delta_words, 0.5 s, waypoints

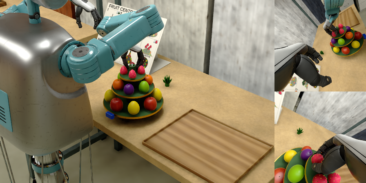R -36 834 1637, 0 100 0, 98 0 20, 26, tips 15 25 124, 21 67 126, 4 66 125. L -238 713 1811, 0 100 0, -98 0 19, 55, tips 15 -12 124, 21 -81 125, 4 -82 125. Base. Camera 1897, -1 51 86, 100 2 0

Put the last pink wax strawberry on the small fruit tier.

R down 1 open 13t500492500i500508500m500510500 L right 0 open 1t499500500i500500500m500501500 B500500500
